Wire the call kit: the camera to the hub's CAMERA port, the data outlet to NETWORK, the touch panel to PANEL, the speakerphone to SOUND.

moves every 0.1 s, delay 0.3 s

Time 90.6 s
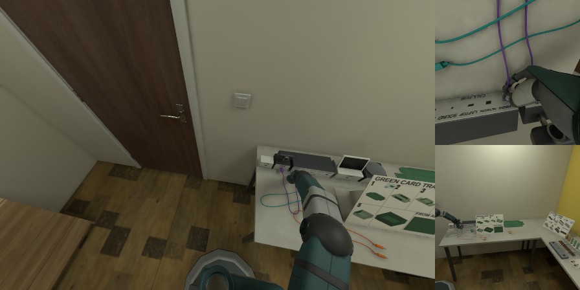C554 R618706349569539561452588499000t519555618i523571626m505541564e561603260 E600554

hold
Rt500510495
hold
R500500500
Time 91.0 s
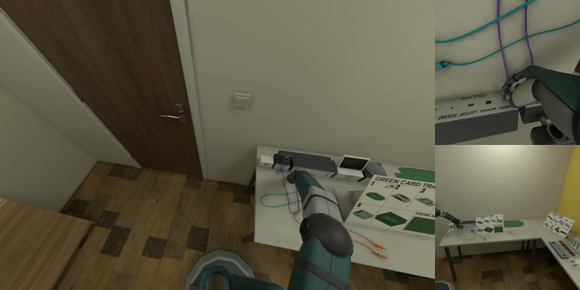C554 R618706349569539561452588499000t519556617i524571625m505541564e561603260 E600554

R500501501
R501503502500501500500
R501503504
R500502506t500500499
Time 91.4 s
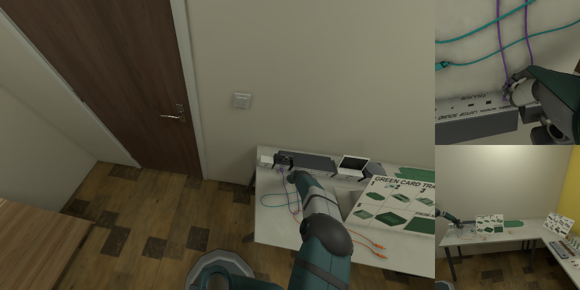C554 R618706349569539561452588499000t519557617i524571626m505541564e561603260 E600554

R500501507501500500500t499499501
R501500509t498498501
R502499510t497501500
R503499512t495502500
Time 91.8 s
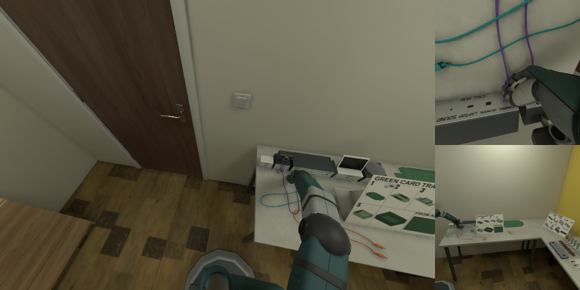C554 R618707350570539560451587499000t520556617i524571626m505541564e561605260 E600554

R503500511
R502500511501499499500
R501500511
R501500511
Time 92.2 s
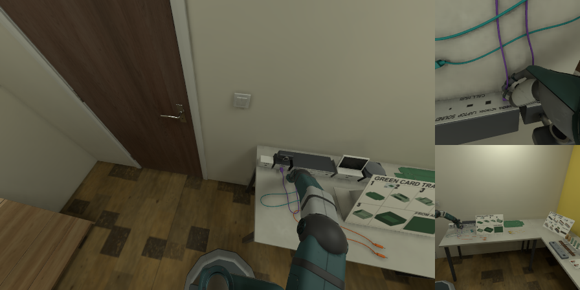C554 R619707351570540560451587499000t520556617i525571625m505541564e561607261 E600554

hold
hold
R500500507
R499500504
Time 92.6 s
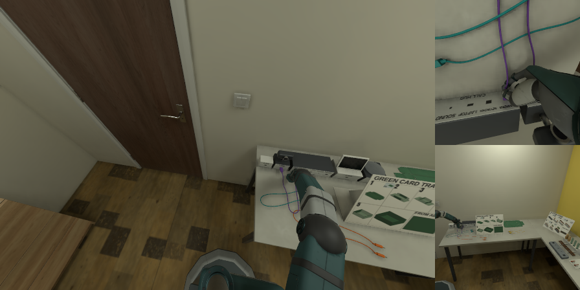C554 R619707352569540560451587499000t521556618i525571626m505541564e561608261 E600554

R499500503
hold
hold
hold
